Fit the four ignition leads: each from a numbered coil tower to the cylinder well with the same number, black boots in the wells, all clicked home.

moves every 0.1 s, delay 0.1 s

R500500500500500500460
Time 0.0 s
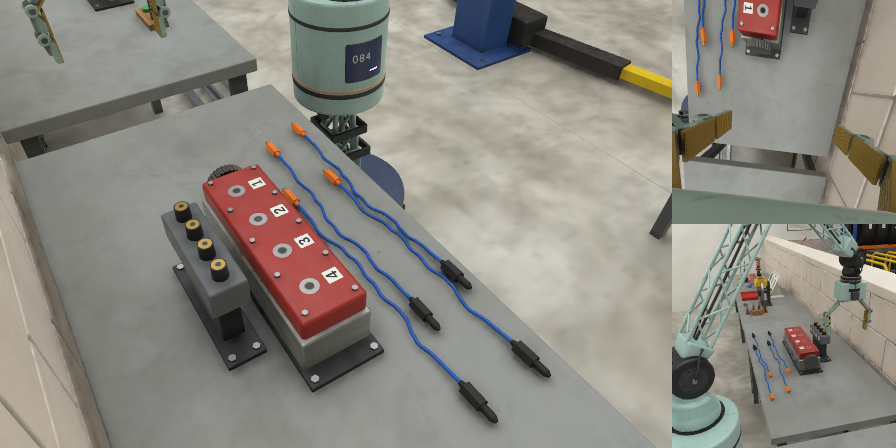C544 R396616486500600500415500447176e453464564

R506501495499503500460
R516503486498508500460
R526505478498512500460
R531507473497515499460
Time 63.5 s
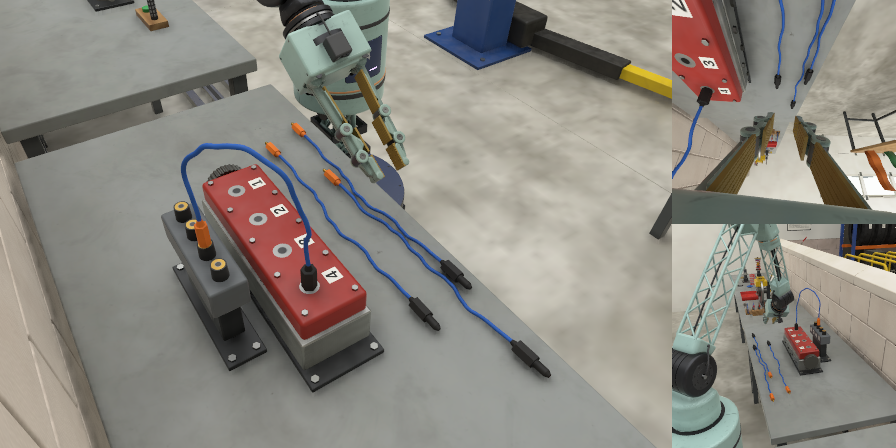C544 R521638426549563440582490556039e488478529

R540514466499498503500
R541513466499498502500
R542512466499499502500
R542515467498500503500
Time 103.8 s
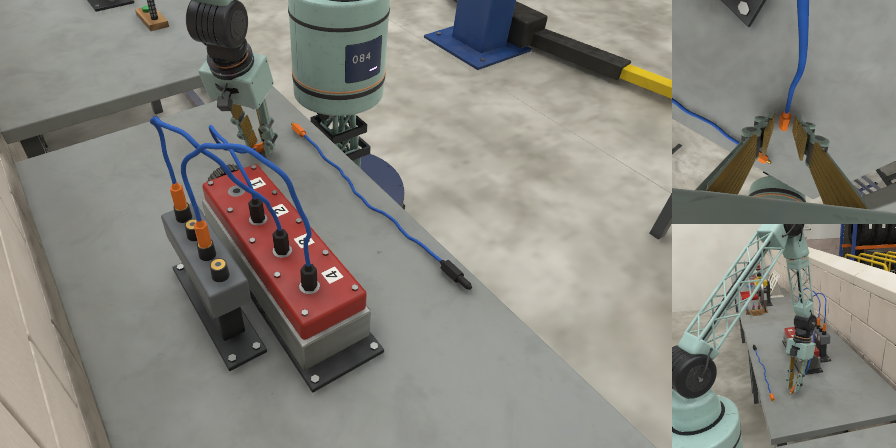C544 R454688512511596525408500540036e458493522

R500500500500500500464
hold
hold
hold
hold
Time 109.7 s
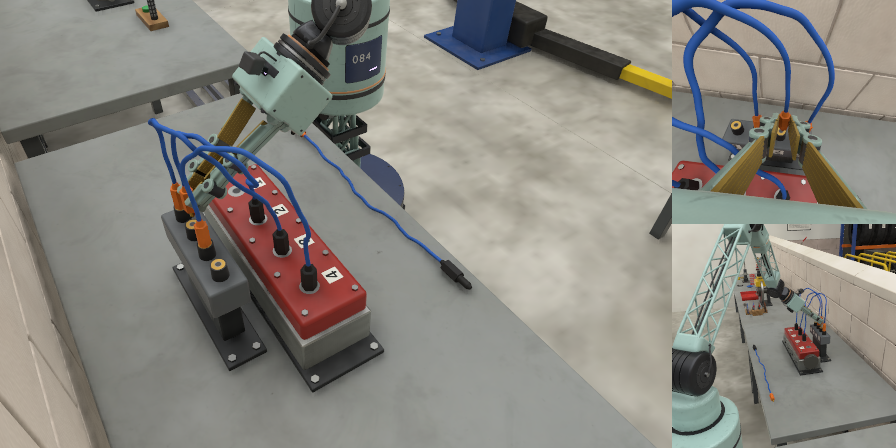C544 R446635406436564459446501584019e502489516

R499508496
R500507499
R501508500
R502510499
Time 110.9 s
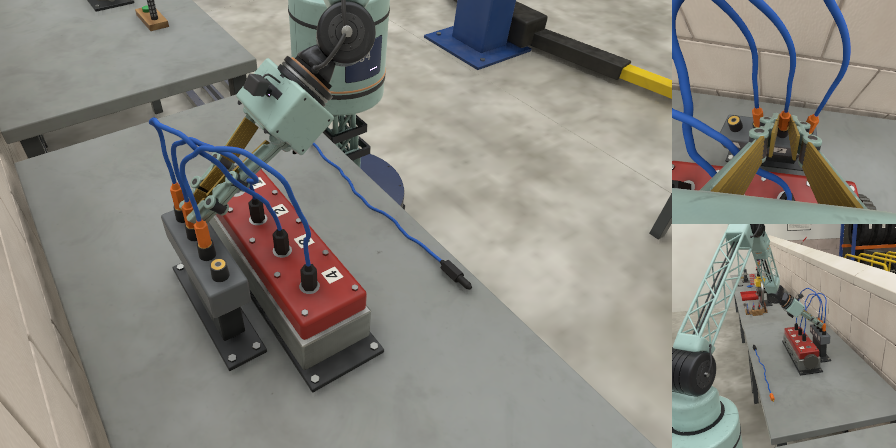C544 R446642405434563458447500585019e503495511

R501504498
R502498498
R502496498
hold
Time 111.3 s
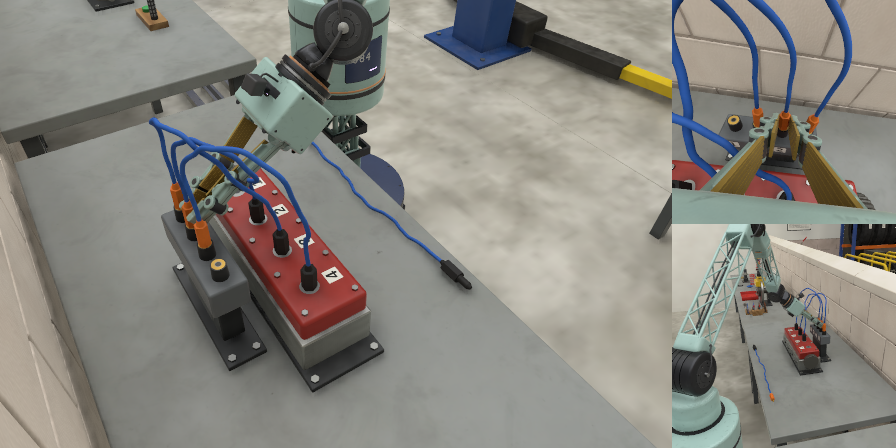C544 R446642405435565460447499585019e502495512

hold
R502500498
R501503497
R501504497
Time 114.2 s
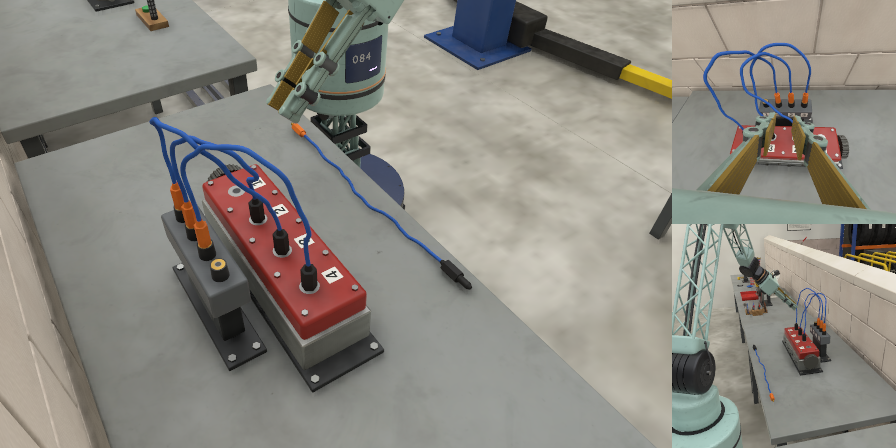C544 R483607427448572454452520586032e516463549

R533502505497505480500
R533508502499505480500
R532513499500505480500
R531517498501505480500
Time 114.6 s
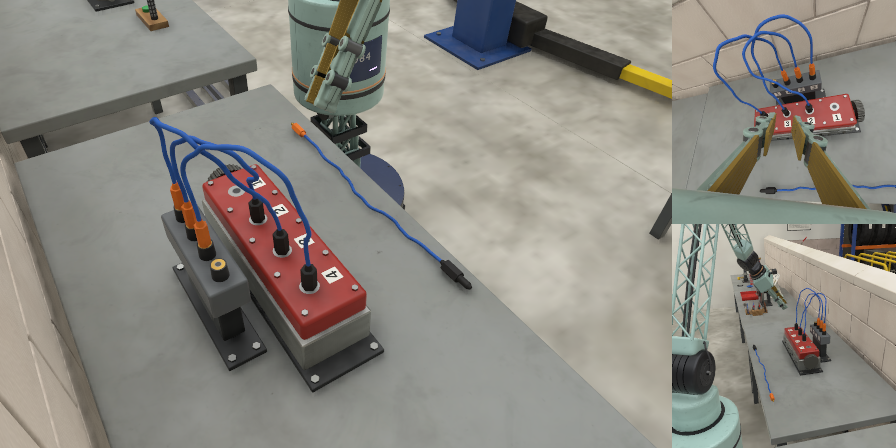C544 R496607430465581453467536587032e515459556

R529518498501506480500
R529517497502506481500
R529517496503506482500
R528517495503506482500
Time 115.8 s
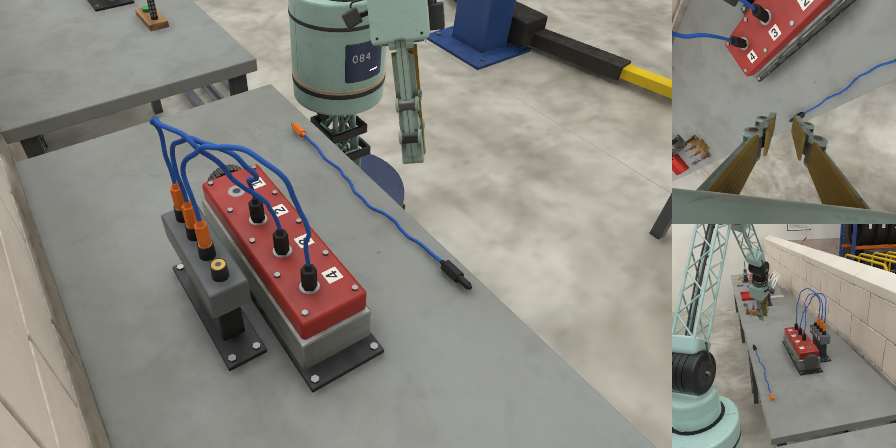C544 R531630427517592465522531592032e511469540

R520522497501508485500
R518523497501508486500
R515525496500509487500
R514526496500510488500
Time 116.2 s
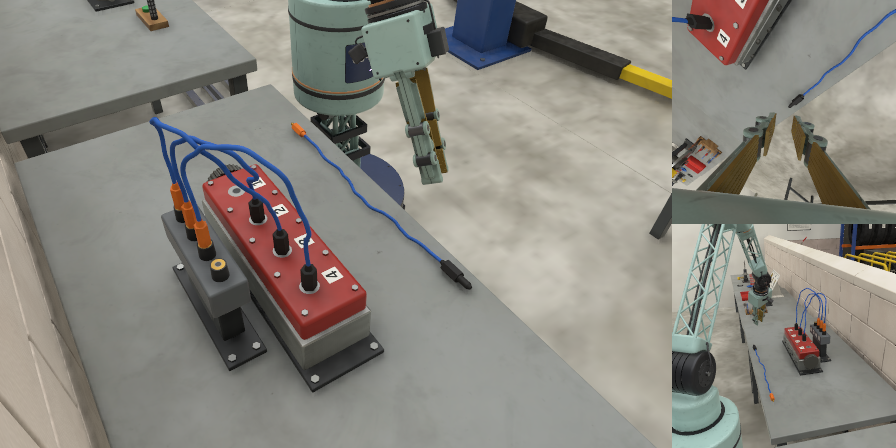C544 R538638426528589464537525589032e510474533

R512527496500511490500
R510527497500511491500
R509528499500511492500
R506529499500512492500
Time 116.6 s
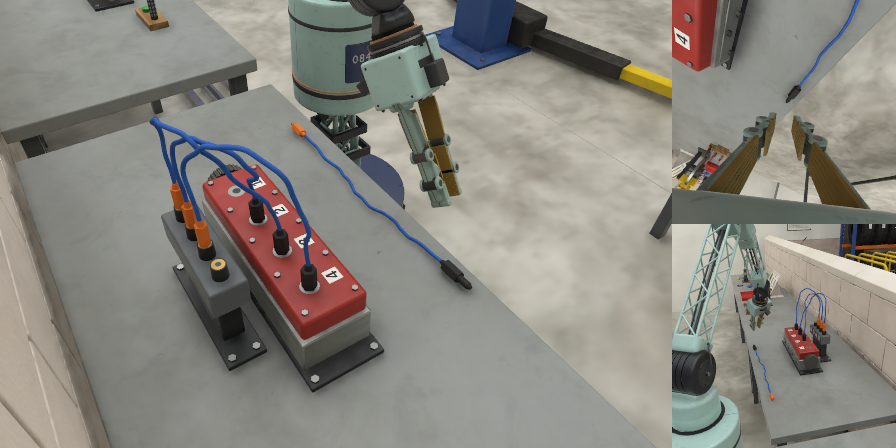C544 R545651425536584459556516581032e511481524

R505530499500512493500
R503533499500513492500
R502537500500514491500
R500536499500513492500
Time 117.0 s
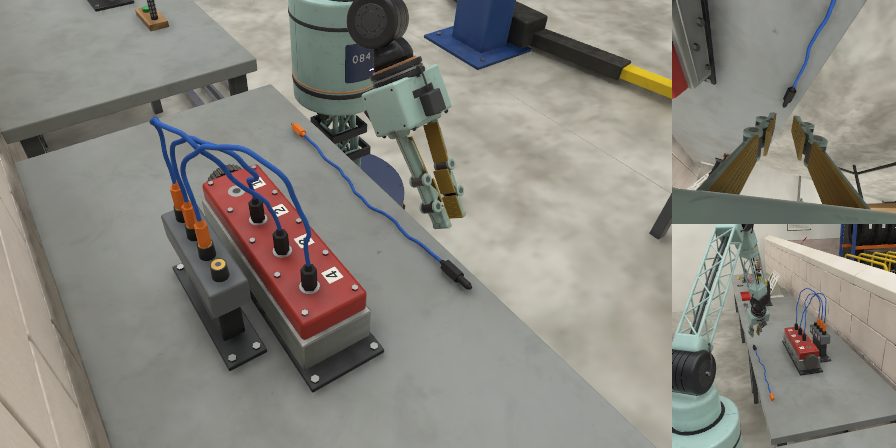C544 R547664425537580453571507570032e512490516

R499530500500510494500
R499520500500506497500
R499509500
hold
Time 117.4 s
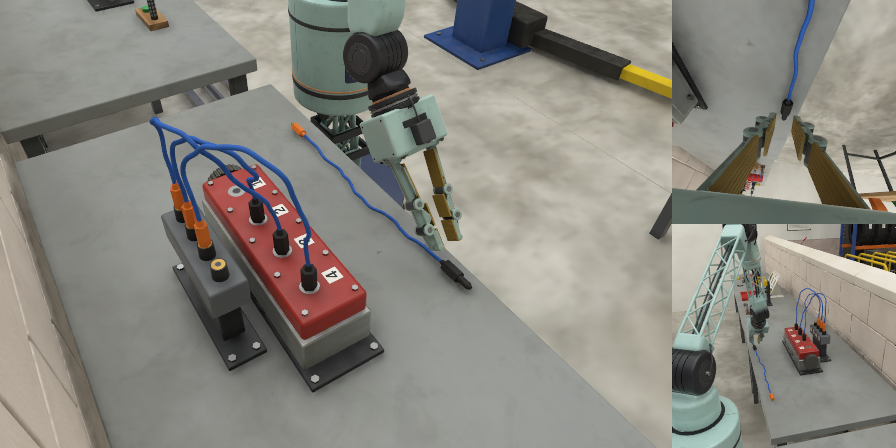C544 R547677425537577448581500558032e513500507

hold
hold
R503509497500501500500
R505517493
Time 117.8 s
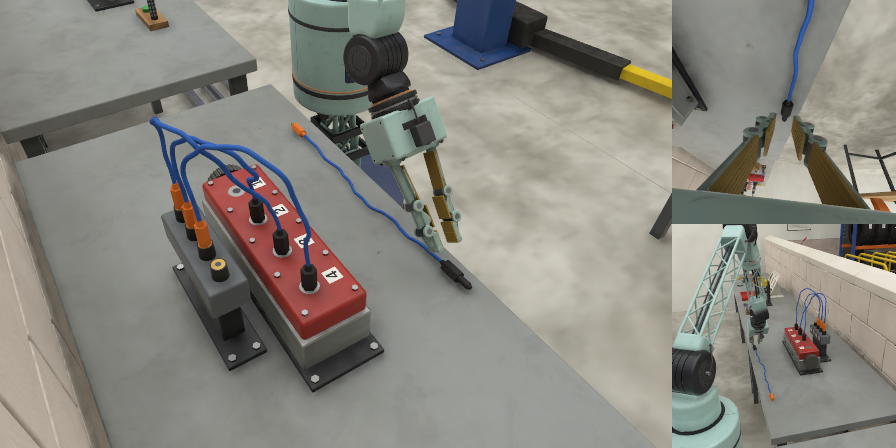C544 R547677425537577448582500558032e513500507

R507522490499502499500
R508520491
R507518493
R505513494
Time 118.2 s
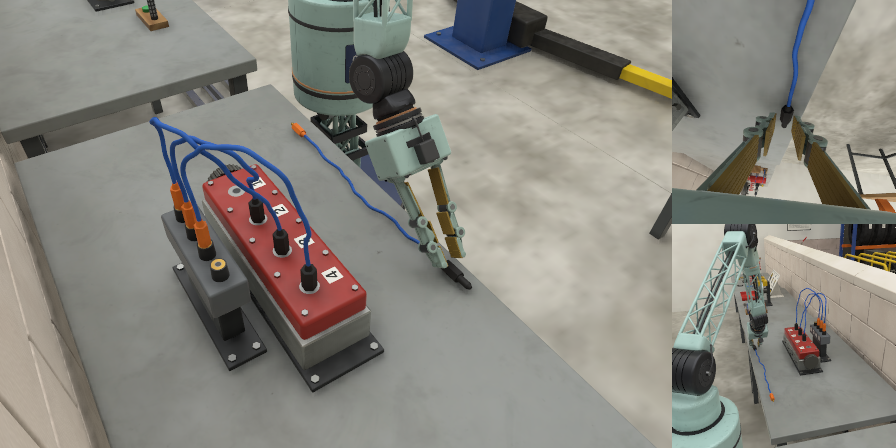C544 R550686421537576447583499556032e516508501

R502506497
hold
hold
R501500500500501500468
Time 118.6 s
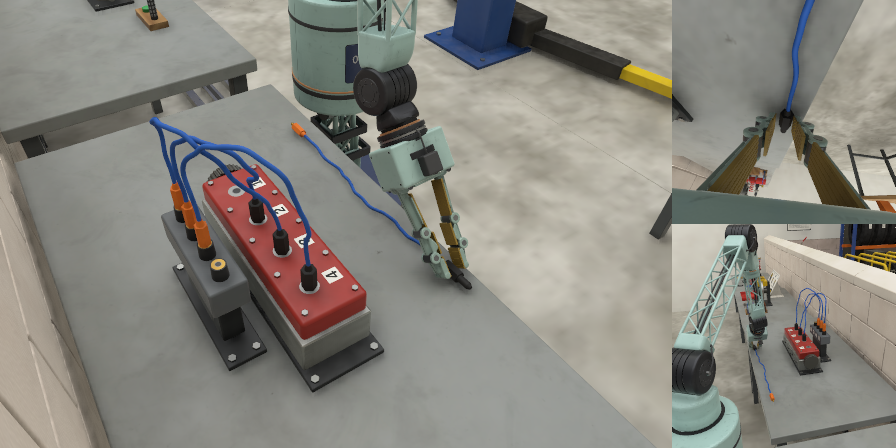C544 R551689420537576447583500556032e517512499

hold
R500500500
hold
hold
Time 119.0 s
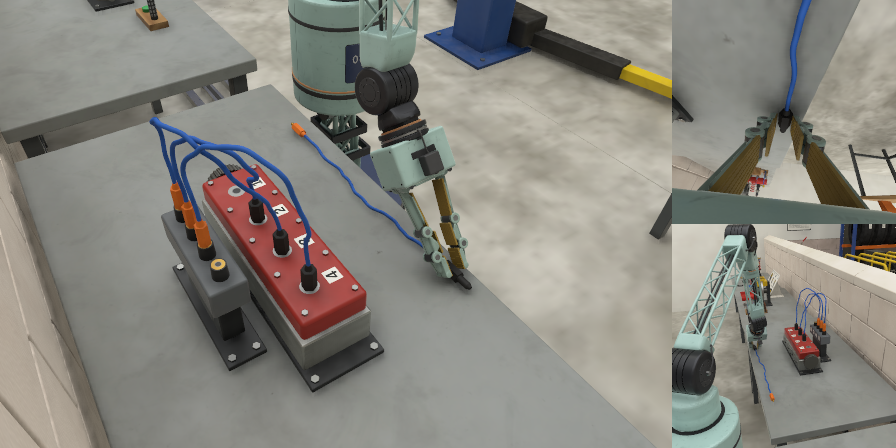C544 R551689420536576446583500555025e518512499

hold
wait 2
R498489500500499501500
R496476500500498501500
R494467503501494504500
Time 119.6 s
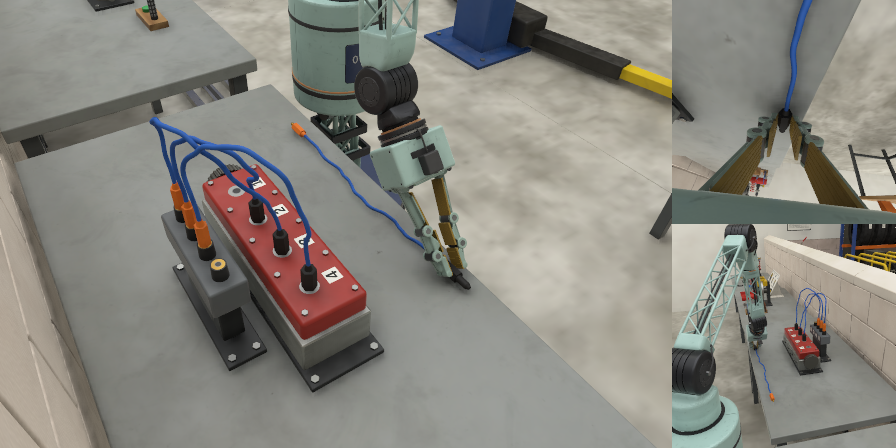C544 R551688419536576446583500556024e517510500

R494465504503489507500
R493466505503487507500
R491471506503488506500
R490476506502489505500
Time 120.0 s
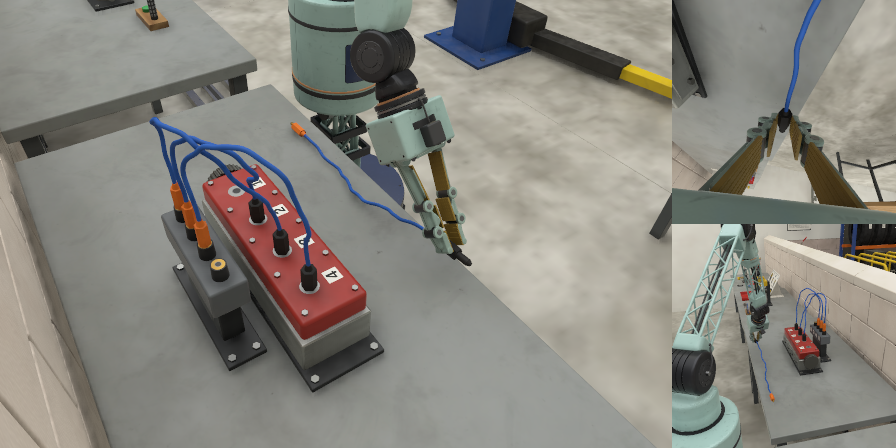C544 R548673421536580452575506566024e514497509

R489477507502490505500
R488478509503491505500
R487480509503491506500
R484481509503491507500
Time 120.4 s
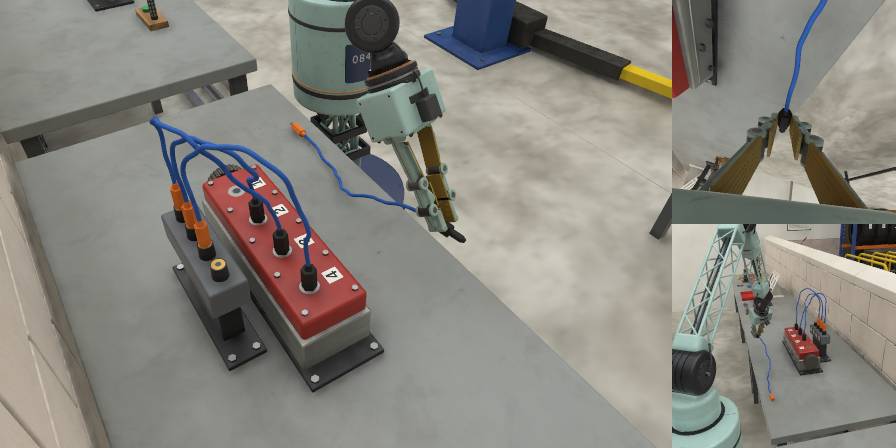C544 R544662424537584460563509577024e510489517

R483481510503492507500
R482483511504492509500
R482485512504492510500
R480488513504493512500
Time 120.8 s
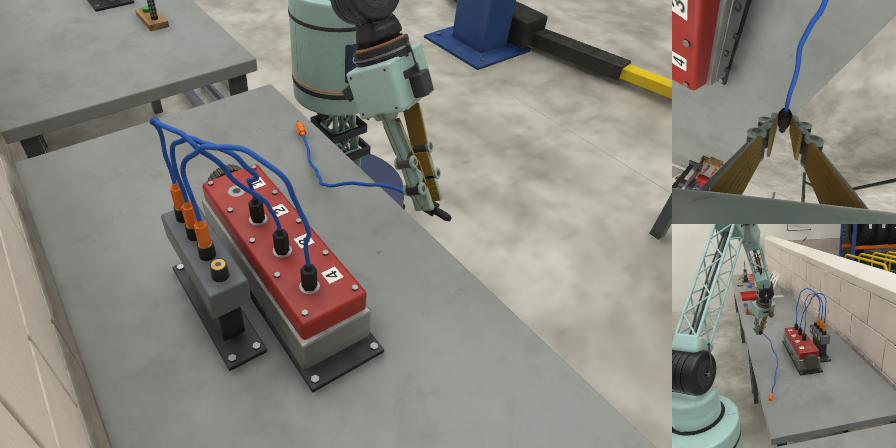C544 R536654428533589467552513585024e507482524

R479490513503493513500
R479492512503493513500
R479495513503493514500
R478496513502493515500
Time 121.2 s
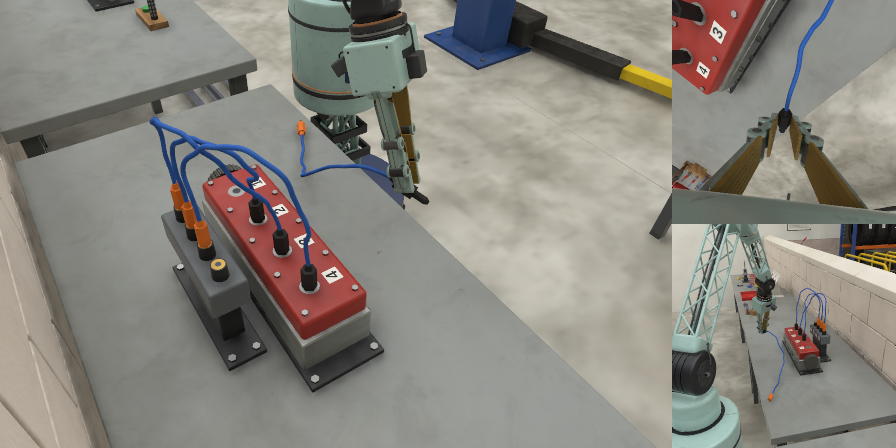C544 R528649434521594473539517590024e508477530

R477496513502493516500
R475497514502493516500
R475497515501493516500
R476496514500494516500
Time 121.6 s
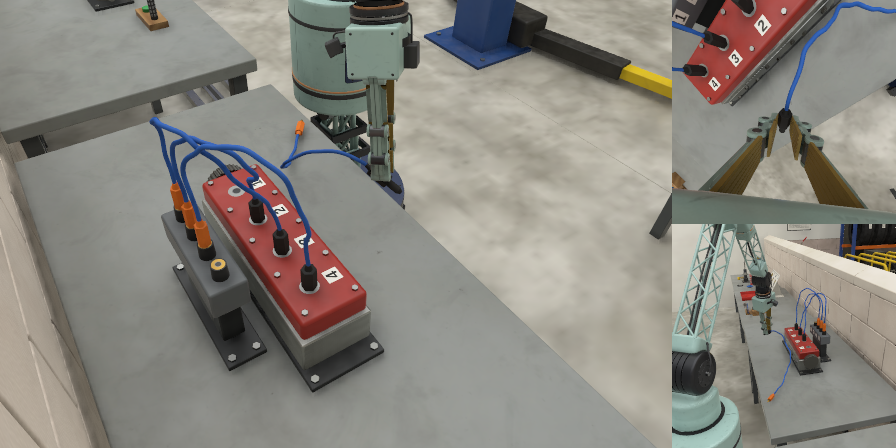C544 R517647439504597476525522594024e510473534

R477496513500494516500
R477498513500493516500
R477498513500493516500
R476498513500493516500
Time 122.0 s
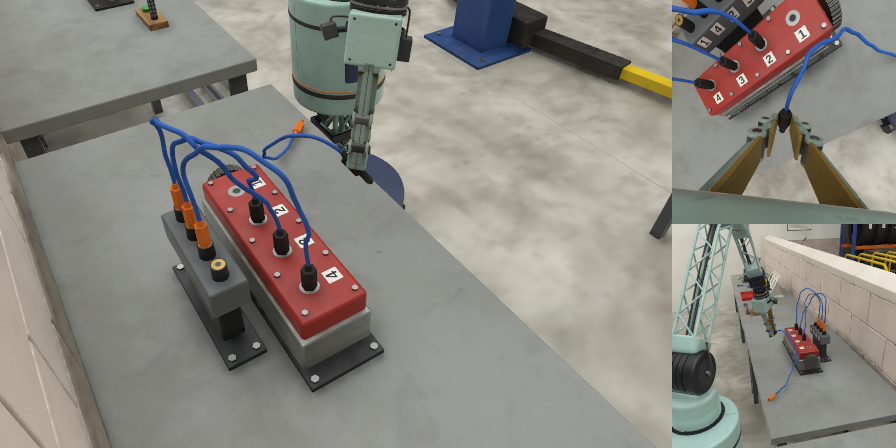C544 R508645444489596474511527596024e512470538

R474497512500492516500
R472498511501492517500
R470498509501492518500
R469499505502492519500
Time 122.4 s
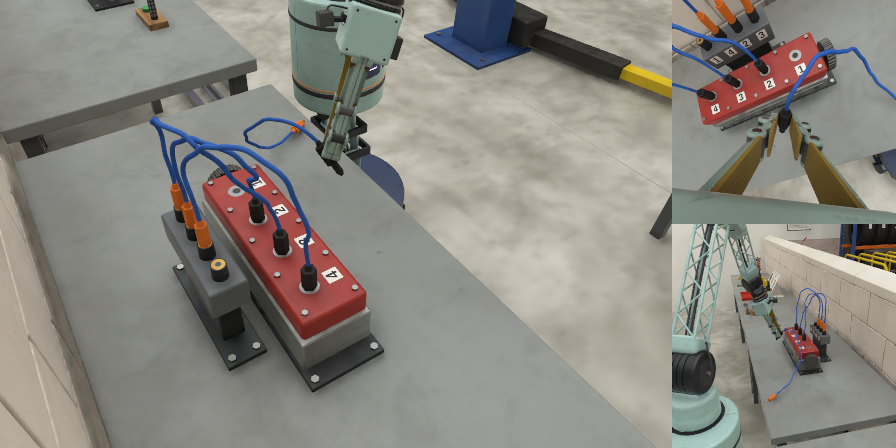C544 R497644450473592471493528596024e514469540

R468500504503493520500
R468502501503493520500
R468502498503493520500
R468503495504494519500
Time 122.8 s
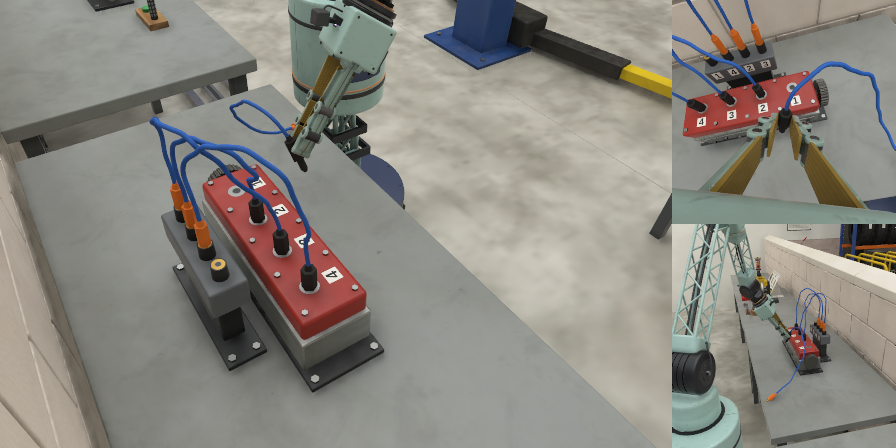C544 R482644452452582469473520594024e516472536

R469504493504494519500
R469505490504495518500
R469504488503496515500
R472504488502498510500
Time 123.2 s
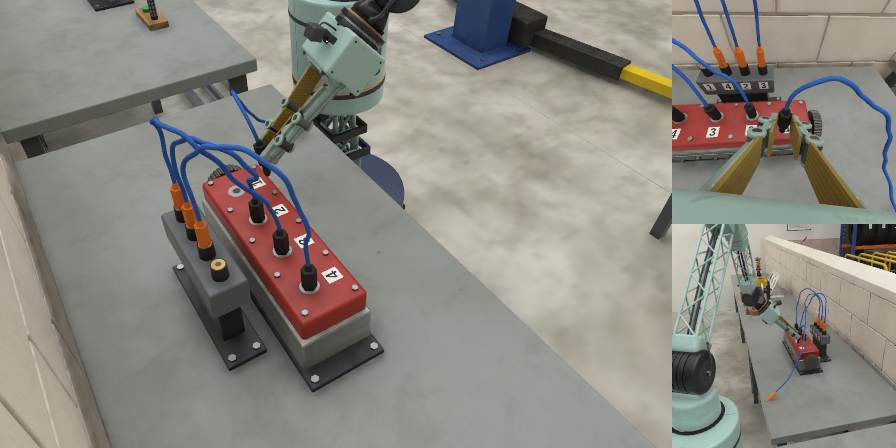C544 R468645448436570469461505592024e517480527

R476505491500499505500
R485504495
R494502499
hold
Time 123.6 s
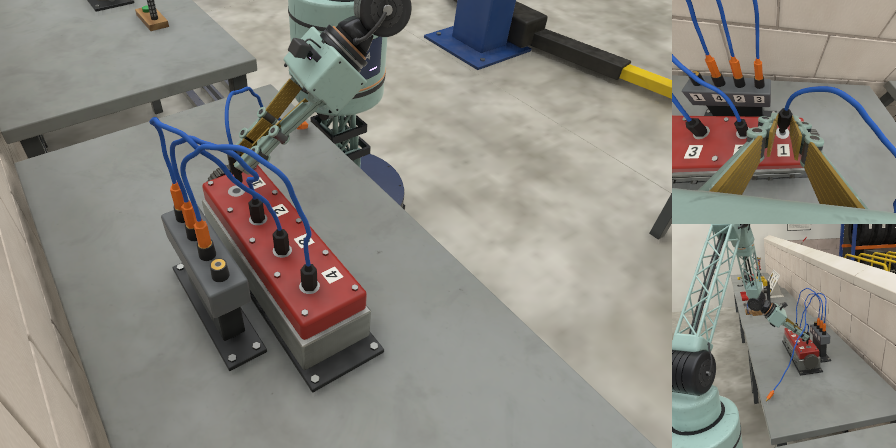C544 R458647444431565468459501591024e513485521

hold
hold
hold
hold
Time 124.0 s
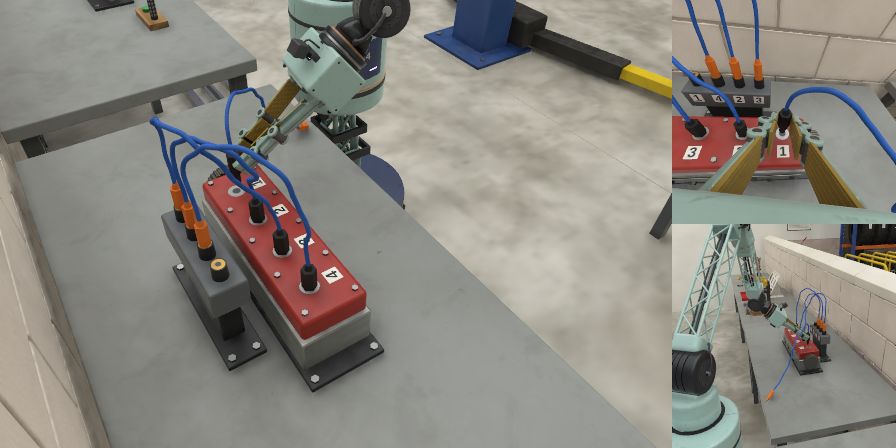C544 R458647444431565468459501591024e513485521

R498505499
R497510499
R498512499
R500510500
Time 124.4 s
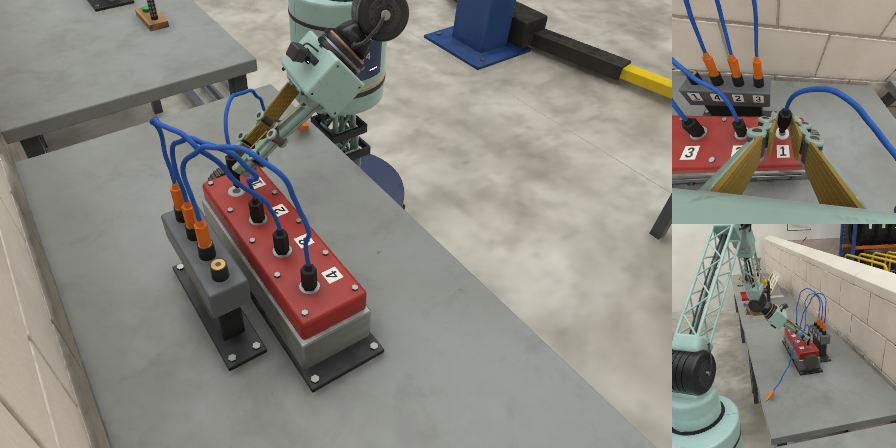C544 R457649444431565468459501591024e513487519

R500511501
R499513501
R500514501
R500513501
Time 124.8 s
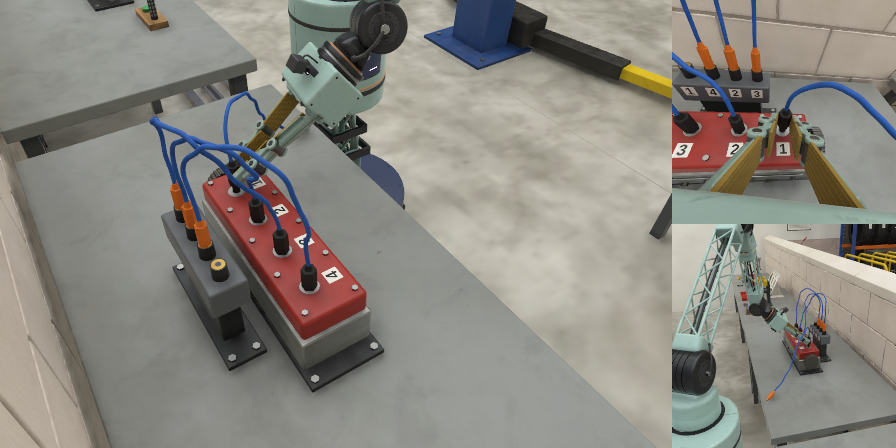C544 R457654444430564468459501591024e513491515

R500513500
R500515500
R499515499
R499512499
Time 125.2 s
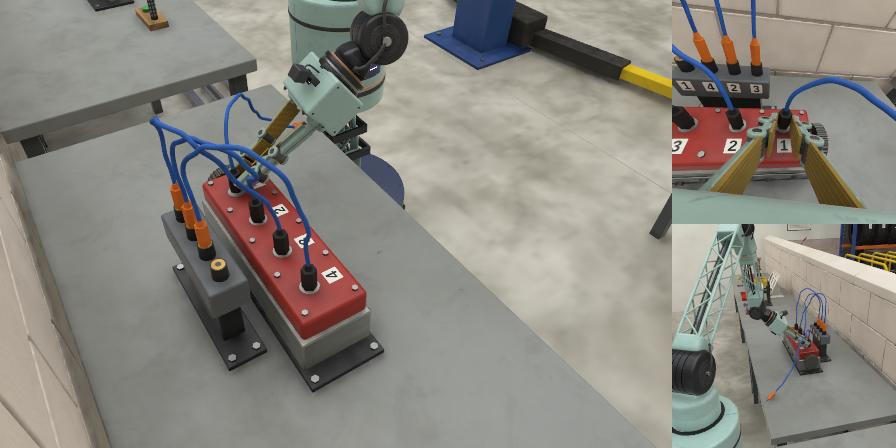C544 R457658444430563468459501591024e514494512

hold
hold
hold
hold
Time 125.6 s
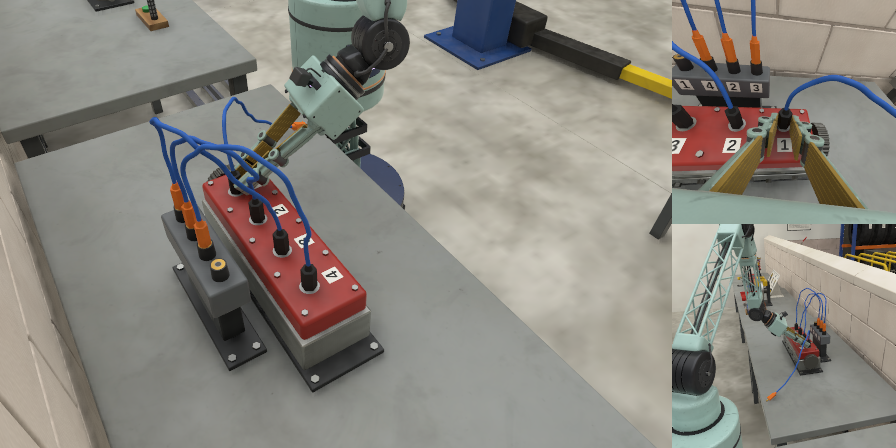C544 R457659444429562468459501591024e514495511

R500504500
R500498500
R500497500
R500497500
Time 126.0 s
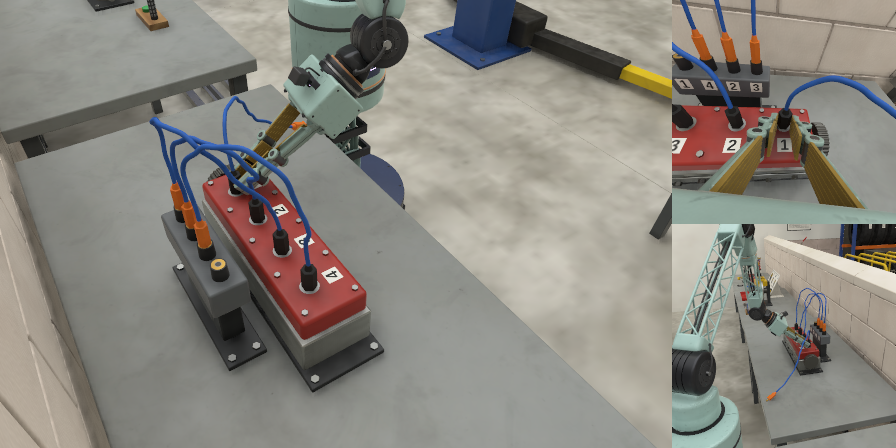C544 R457659444430563468459501591024e513494512

hold
hold
R501499499500500501515
R501500499
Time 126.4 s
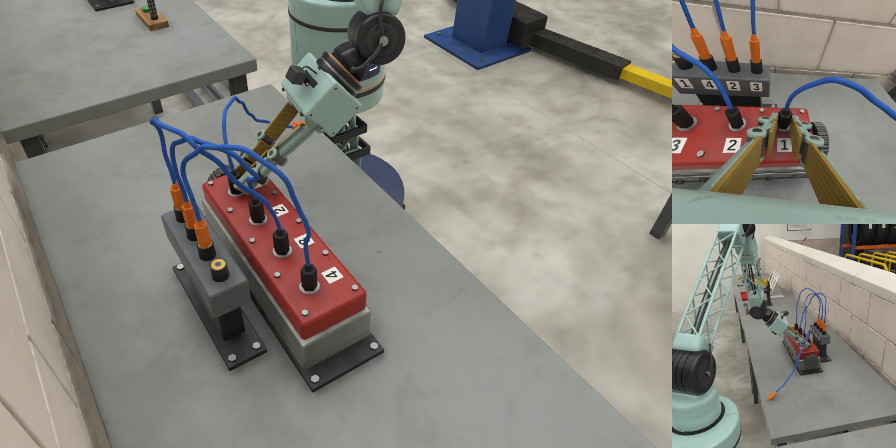C544 R457659444431565468459500591024e513493513

hold
hold
hold
hold
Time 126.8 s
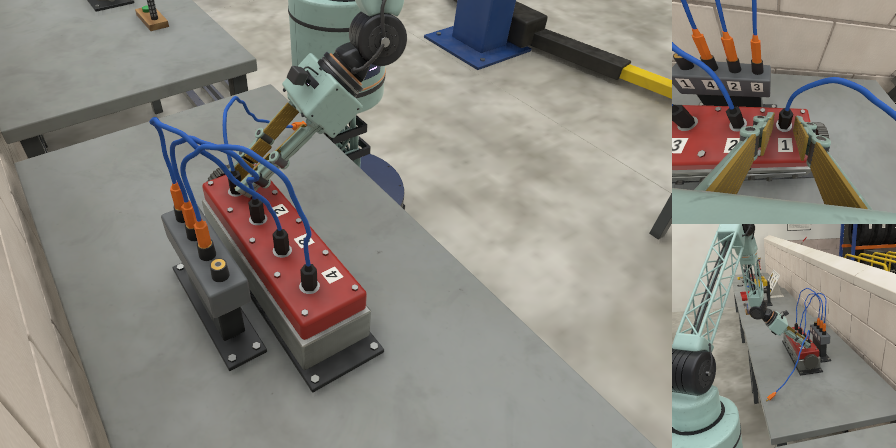C544 R457658444431565468459500591039e513494513

hold
hold
R509492504500500500497
R519483509
R529474513
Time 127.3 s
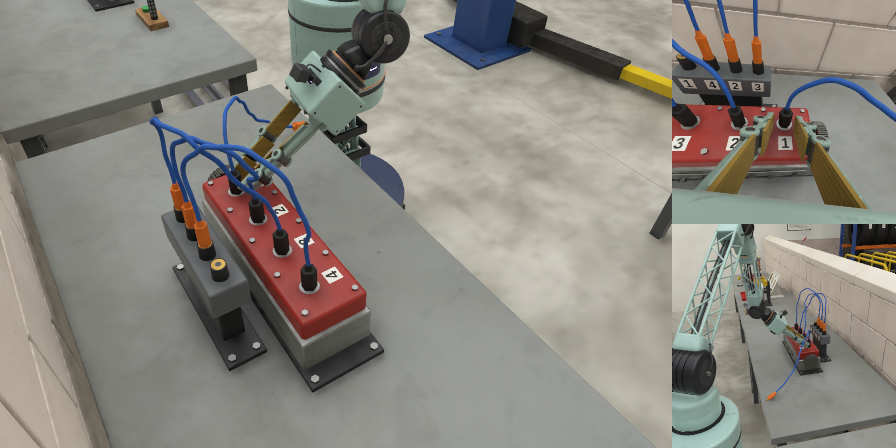C544 R460656445431564468458501591038e514493514

R534470514501500499500
R535468517503497498500
R533469522507494495500
R528475529510492493500
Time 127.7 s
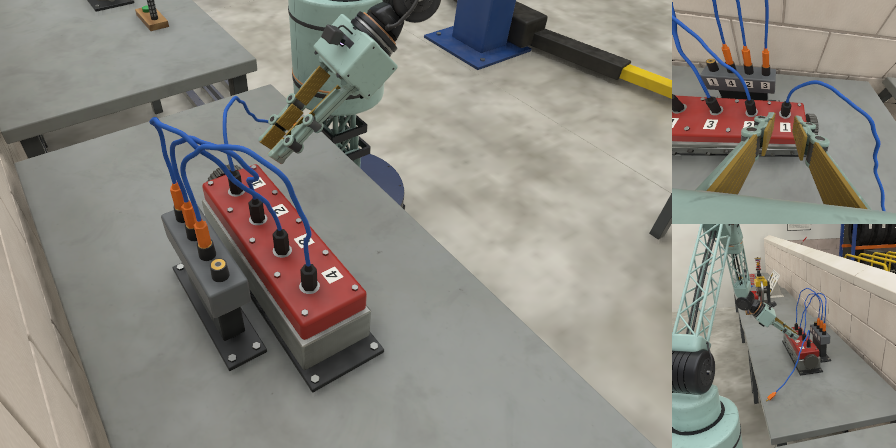C544 R474643452433567466455499589036e522481526

R521482537513491491500
R511492545515491490500
R500500549517492490500
R494506549517494490500
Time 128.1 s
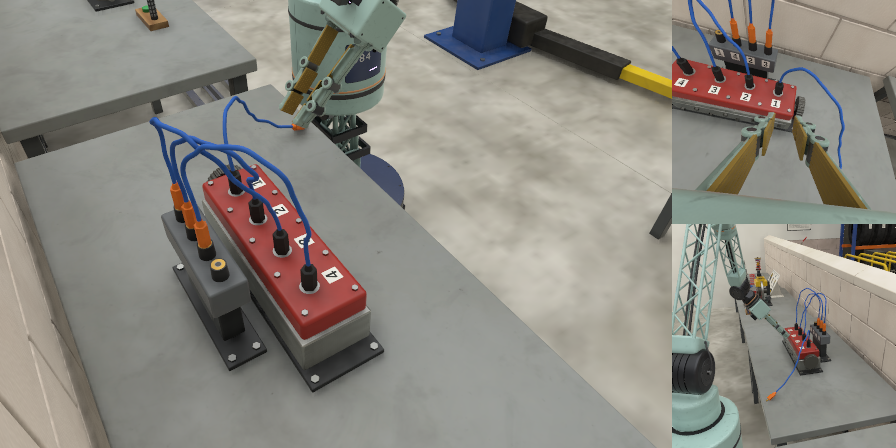C544 R481637469446579471442490581036e520466545

R491509547517495489500
R490509546517495488500
R490508546516496488500
R490509543514497488500
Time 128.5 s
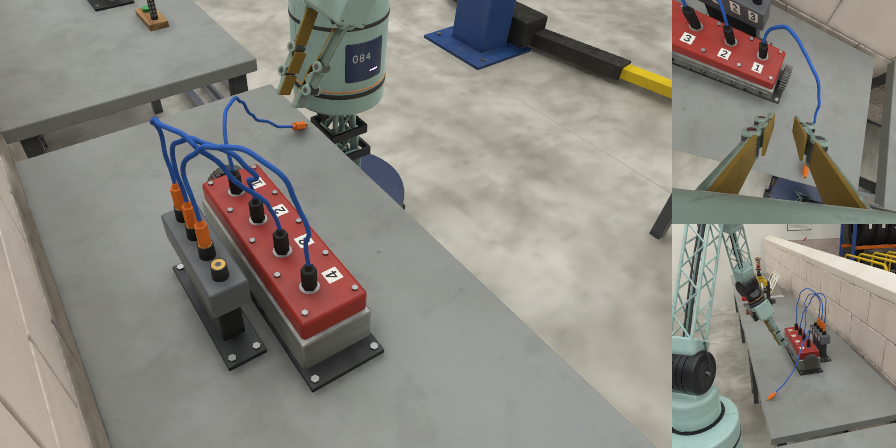C544 R478640490460591486432481571036e510459555

R491512541514497488500
R491516538513497488500
R492518536513498487500
R493520535513498486500
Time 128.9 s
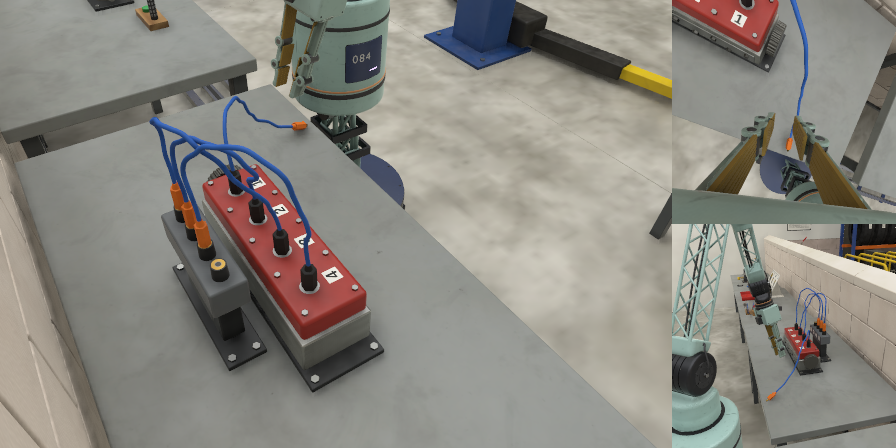C544 R474645507476597501426481564036e500457559

R496524533513498485500
R498528532513498485500
R499532528512499484500
R500535525511499483500
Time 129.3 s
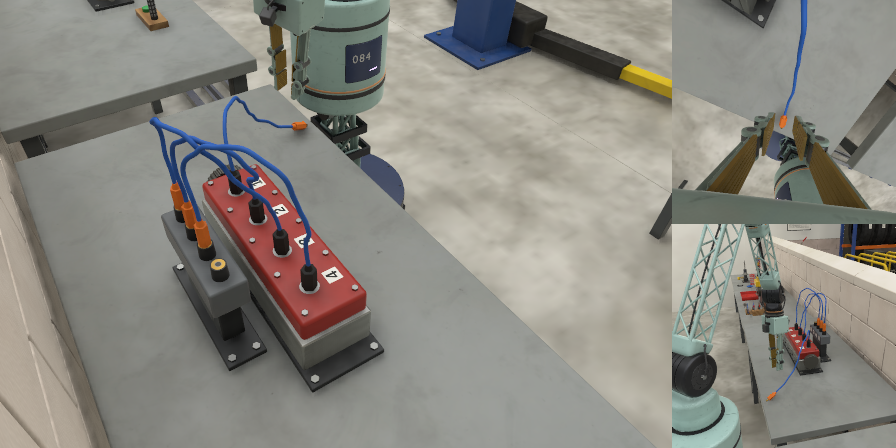C544 R472654520493599516420485559036e487462552

R499536522510499482500
R499534519508499484500
R499528516506500489500
R500520512503500494500
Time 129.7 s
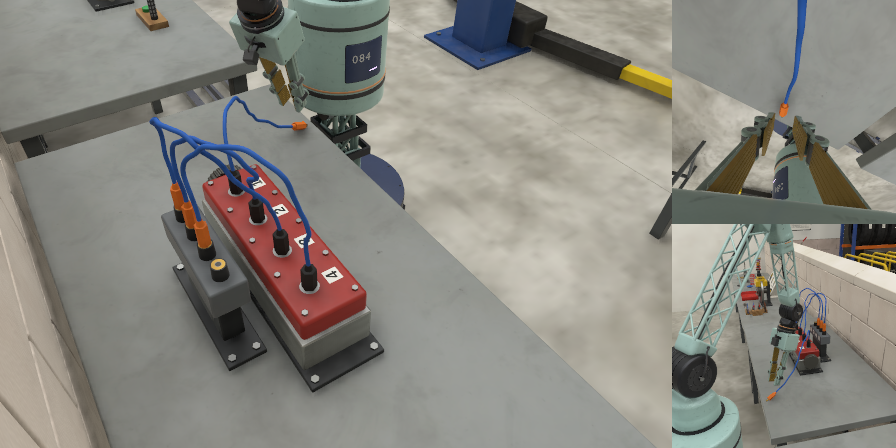C544 R472669530517594530417497556036e470477536

R500509505
hold
R500500500500500500500
hold
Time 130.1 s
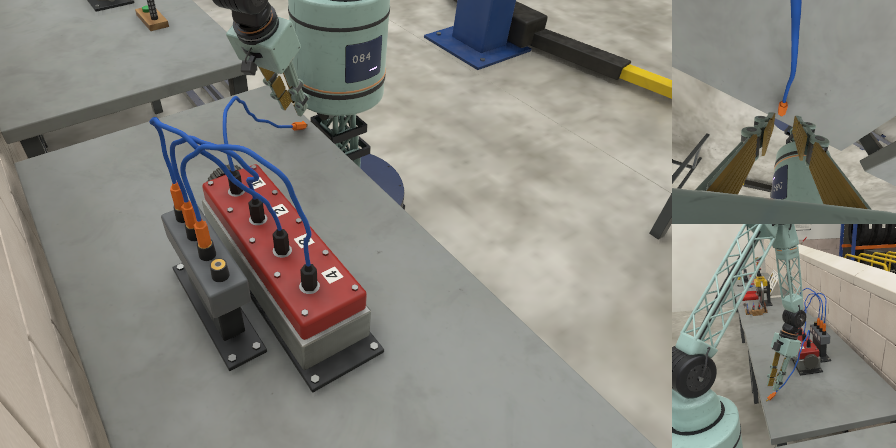C544 R472675533522592533417500556036e464482531

hold
R502507501500501500500
R504516502500502500500
R505523502500503500500
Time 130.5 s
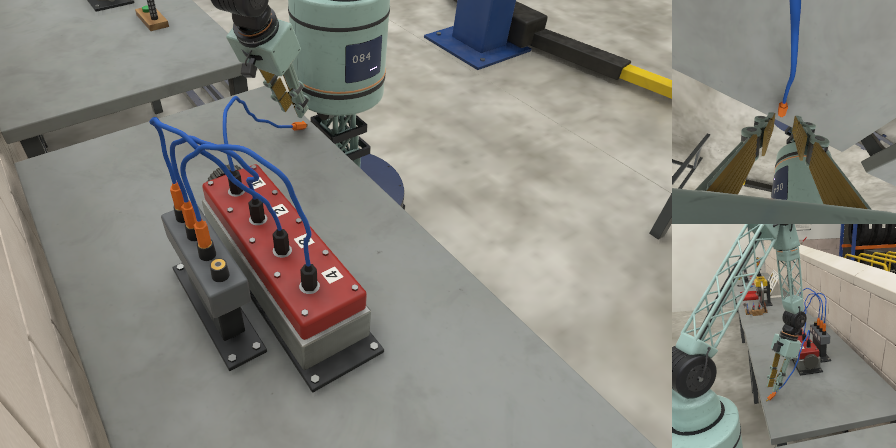C544 R473677533522592533417500557036e464483530

R505523503
R503520502
R502514501
R501507501
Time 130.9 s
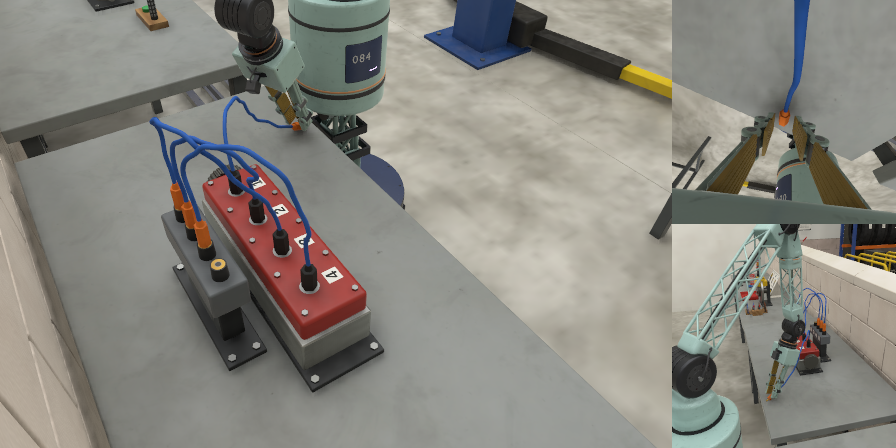C544 R474686534523591533419500558036e461491522

hold
hold
hold
R500500500500501500464
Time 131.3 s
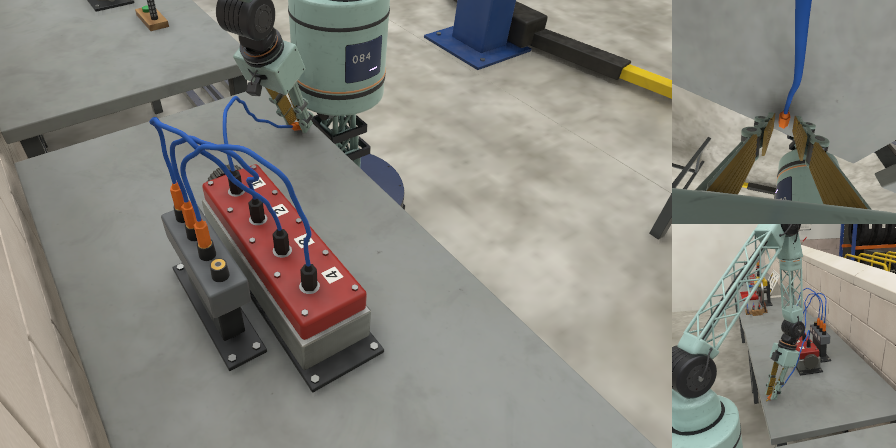C544 R475687534523592532419500558036e461493521

hold
hold
hold
hold
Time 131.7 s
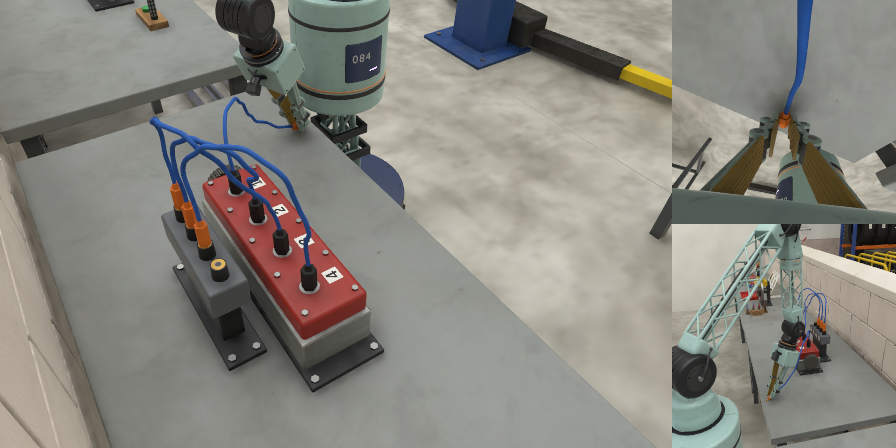C544 R475687534523592532419500559019e461493521

hold
hold
hold
R501488498
R502474498499500502500
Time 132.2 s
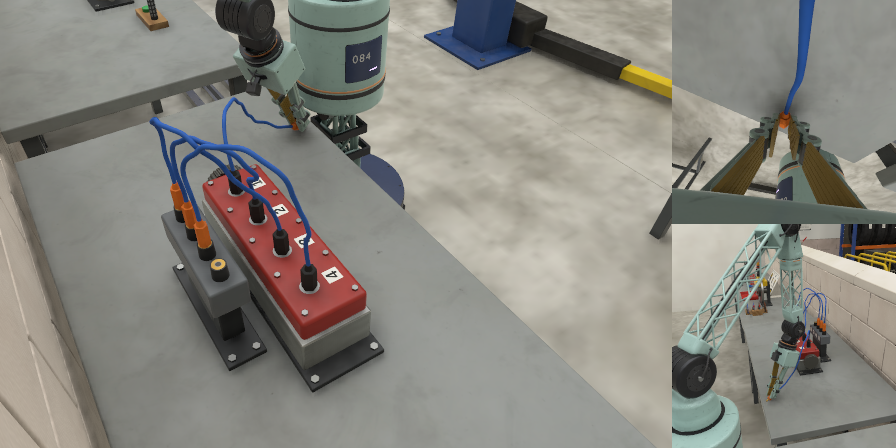C544 R475687534524592532419500559018e461493521

R502463500497499505500
R501459501496499508500
R501456500495499509500
R502456496495499510500
